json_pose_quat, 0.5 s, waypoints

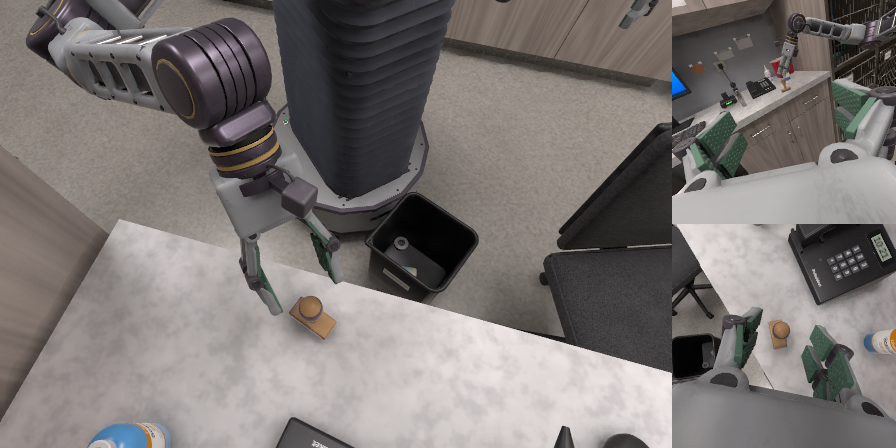R 637 -449 1015, 57 -1 -82, -1 -100 1, 64. L 474 118 1071, 26 -96 -7, -96 -26 -3, 112. Camera 787 -483 1458, -38 21 -90, 48 88 0
{"right": {"position": [0.637, -0.449, 1.015], "rotation": [0.005, 0.954, -0.003, 0.298], "gripper": 0.064}, "left": {"position": [0.474, 0.118, 1.071], "rotation": [0.406, 0.576, -0.452, 0.547], "gripper": 0.112}}

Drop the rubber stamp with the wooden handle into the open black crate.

{"right": {"position": [0.675, -0.448, 0.954], "rotation": [0.002, 0.955, 0.004, 0.295], "gripper": 0.060}, "left": {"position": [0.474, 0.118, 1.070]}}
